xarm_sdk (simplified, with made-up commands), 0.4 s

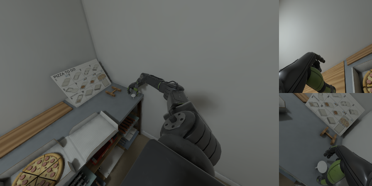R 514 -593 870, 0 0 -100, 99 15 0, 66, tips 15 7 125, 24 88 126, 6 89 125, -10 40 66, -21 39 59. L 460 278 1002, 68 19 -71, -68 -18 -71, 57, tips 15 2 125, 15 -96 126, 6 -44 74, -10 -40 66, -21 -39 60. Base. Head -55 40. Camera 73 -71 1452, 44 -63 -64, -82 -58 0
right.set_servo_cartesian([513.6, -592.6, 870.4, -179.9, -0.2, 98.4])
right.set_gripper_position(587)
right.move_thumb(14.7, 7.0, 124.7)
right.move_index(23.6, 87.8, 125.6)
right.move_middle(6.4, 88.9, 125.5)
right.move_ring(-9.5, 39.9, 65.8)
right.move_little(-20.9, 39.1, 59.5)
left.set_servo_cartesian([460.1, 277.6, 1002.5, -135.0, 0.2, -75.0])
left.set_gripper_position(503)
left.move_thumb(15.2, 2.0, 124.8)
left.move_index(15.0, -95.9, 125.8)
left.move_middle(6.1, -43.7, 74.1)
left.move_ring(-9.7, -40.4, 66.4)
left.move_little(-21.5, -39.2, 59.6)
base.move(0.0, 0.0, 0.0)
head.move(-54.6, 39.9)

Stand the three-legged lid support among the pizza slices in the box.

right.set_servo_cartesian([512.8, -592.7, 847.9, -179.9, 0.2, 98.4])
right.set_gripper_position(381)
right.move_thumb(15.9, 28.7, 122.6)
right.move_index(23.3, 76.3, 125.6)
right.move_middle(6.3, 76.7, 124.3)
right.move_ring(-9.5, 41.0, 63.5)
right.move_little(-20.9, 39.1, 57.2)
left.set_servo_cartesian([459.2, 277.9, 1002.6, -134.9, 0.2, -74.9])
left.set_gripper_position(502)
left.move_middle(6.1, -43.7, 74.2)
left.move_ring(-9.7, -40.7, 65.5)
left.move_little(-21.4, -39.2, 59.7)
base.move(-0.1, 0.0, 0.0)
